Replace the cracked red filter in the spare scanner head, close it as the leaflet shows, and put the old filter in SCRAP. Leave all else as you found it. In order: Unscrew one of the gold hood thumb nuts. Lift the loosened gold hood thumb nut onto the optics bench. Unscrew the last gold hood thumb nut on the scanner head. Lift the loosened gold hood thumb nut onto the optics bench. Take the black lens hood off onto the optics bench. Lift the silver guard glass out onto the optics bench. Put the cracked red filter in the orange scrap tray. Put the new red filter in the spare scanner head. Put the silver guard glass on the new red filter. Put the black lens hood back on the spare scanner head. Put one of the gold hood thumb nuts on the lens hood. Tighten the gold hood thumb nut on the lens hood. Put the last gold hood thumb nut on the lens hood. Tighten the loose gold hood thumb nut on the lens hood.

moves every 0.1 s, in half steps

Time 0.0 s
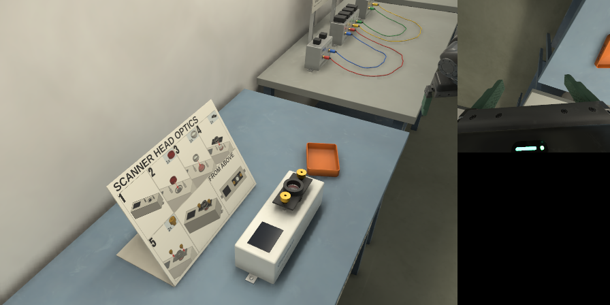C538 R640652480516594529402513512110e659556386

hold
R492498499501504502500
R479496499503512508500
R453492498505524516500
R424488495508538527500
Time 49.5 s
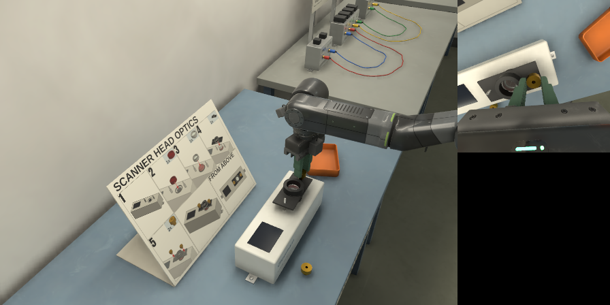C538 R543685460500600500564500577025e613611402

R498498504501384502500
R498498504501384502500
R498498501501386502500
R498498501501386502500
R498498501501384502500
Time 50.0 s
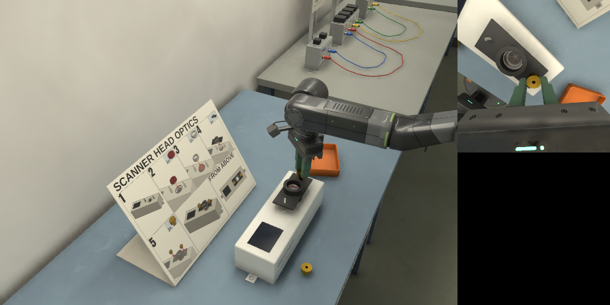C538 R543685460501600500461500592025e613611402

R498498501501384502500
R498498501501384502500
R498498501500384503500
R498498501498384501500
R500498500501384502500
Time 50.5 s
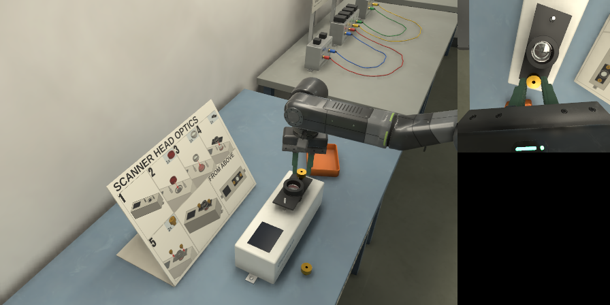C538 R543685460500600499400500506025e613611402

R500498500501384502500
R500498500501384502500
R500498500501392502510
R500498500501434502507
R500498500500478500500
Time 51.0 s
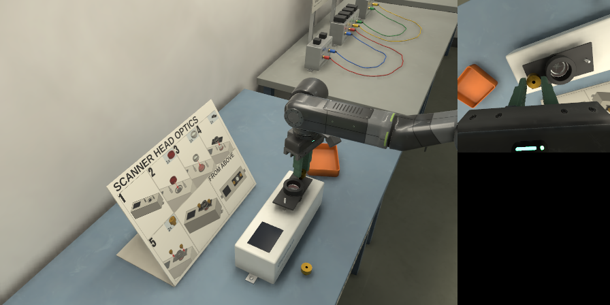C538 R542685460500600500430500429025e613611402

hold
hold
R502498499501500502500
R502498499501508502500
R503498498500550500500
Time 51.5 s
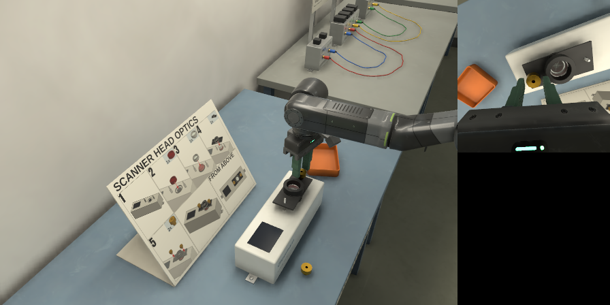C538 R542685460500600500425500434032e613611402

R502500499500592500500
R502500499500612500500
R502498499500616500500
R503498500500614500500
R503498500500614500500
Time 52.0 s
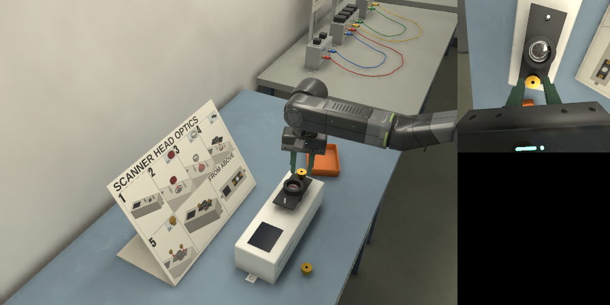C538 R542685460500600500406500534032e613611402

R502500499501616502500
R502498499501616502500
R502498499498614501500
R502498499498614501500
R502500499500616500500
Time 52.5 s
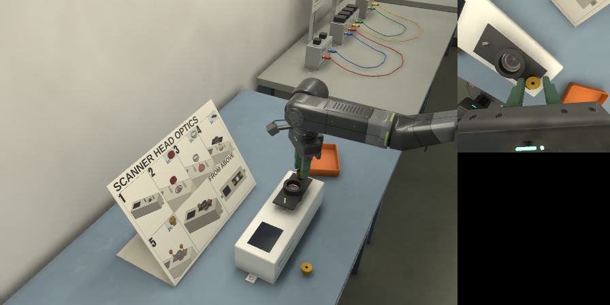C538 R542685460500600500488500599032e613611402

R502498499500616500500
R502500499500614500500
R503500500500614500500
R502498499498616501500
R502498499498616501500
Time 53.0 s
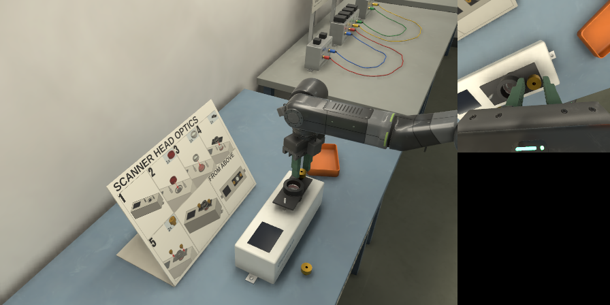C538 R542685460500600500584500555032e613611402

R502498499500614500500
R503498500500614500500
R502498499500614500500
R502498499500616500500
R502500499501616502500
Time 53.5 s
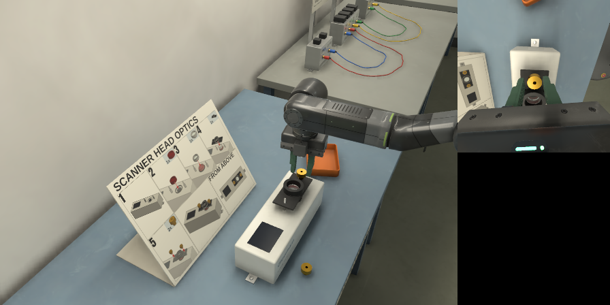C538 R542685460500600500586500450032e613611402

R503500500501614502500
R502498499500614500500
R502498499498616501500
R502498499500616500500
R503498500500606500468
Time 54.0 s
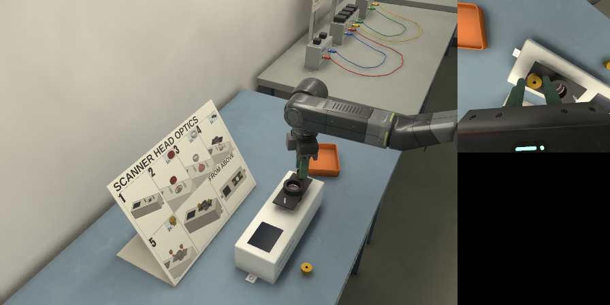C538 R542685460500600500495500400032e613611402

R502500499501566502500
R502498499
R502498499500502500500
hold
hold
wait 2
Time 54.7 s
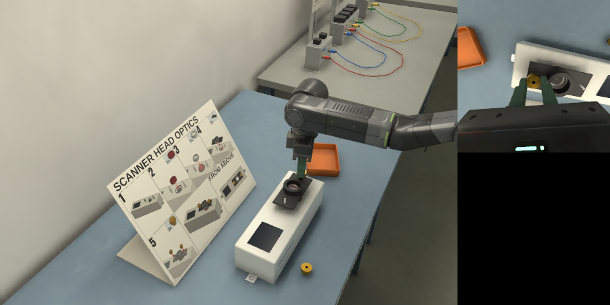C538 R542685460500600500476500403024e613611402

R503498500500452500500
R503498500500402500500
R501498502500384500500
R501498502500384500500
R501498502501384502500
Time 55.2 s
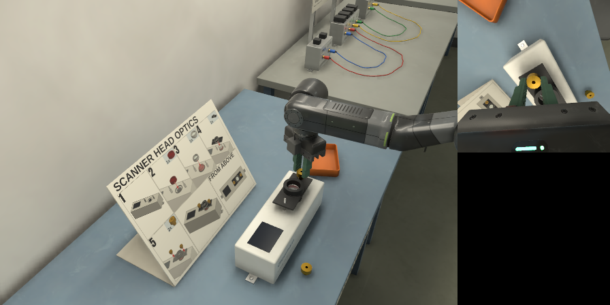C538 R542685460500600500562500421024e613611402

R501498502501382502500
R502498503501382502500
R501498504503384500500
R501498504503384500500
R500498503501382502500
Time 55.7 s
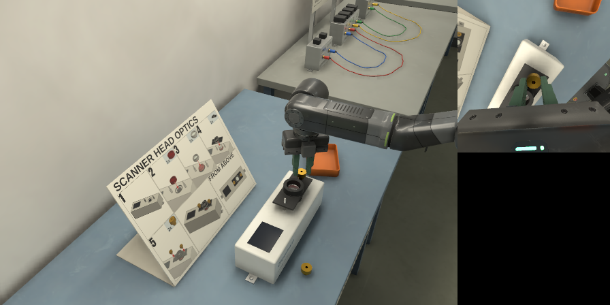C538 R543685459500600500598500520024e613611402

R500498503501382502500
R500498503501384502500
R498498504501384502500
R498498504501382502500
R498498504501382502500
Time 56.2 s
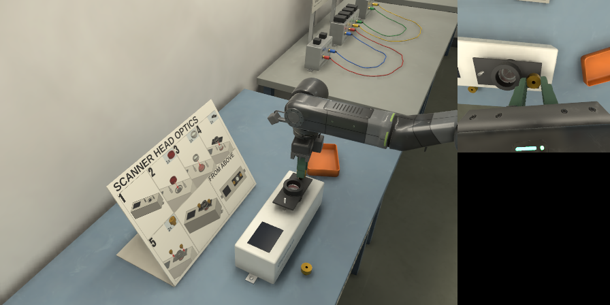C538 R543685460501600499526500597024e613611402

R497498502501382502500
R497498502501382502500
R498498501501384502500
R498498501500384503500
R498498501500382503500
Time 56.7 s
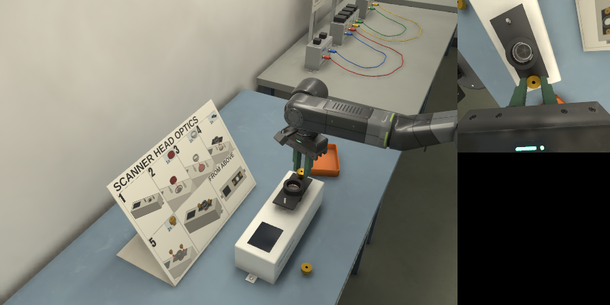C538 R543685460501600500425501567024e613611402

R498498501501382502500
R497498500501382502500
R499498498501384502500
R500498500501384502500
R500498500500382503500
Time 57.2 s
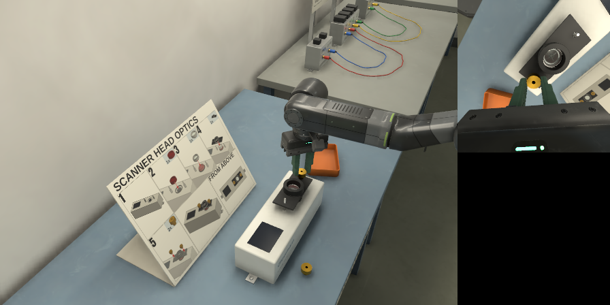C538 R542685460500600500407500462024e613611402

R500498500500392503510
R500498500501434502508
R500498500500478500500
hold
hold
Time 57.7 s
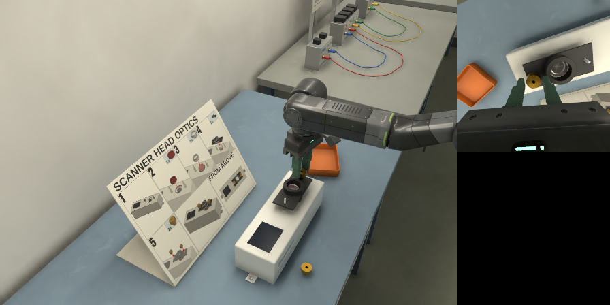C538 R542685460500600500430500429032e613611402

R503498498501500502500
R503498498501508502500
R502498499500550500500
R500500500500592500500
R503500500500612500500
